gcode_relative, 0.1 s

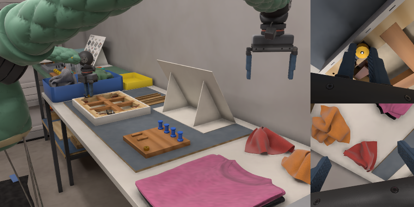R 734 -624 322, 0 0 -100, -63 78 0, 110. L 680 472 66, 0 0 -100, 38 -93 0, 21. Base. Camera -107 -1094 530, 60 74 -30, 76 -64 -4

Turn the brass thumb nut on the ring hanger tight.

T2 G91 G1 X0.0 Y0.1 Z0.0 A-0.3 B0.1 C-11.5 S11.6
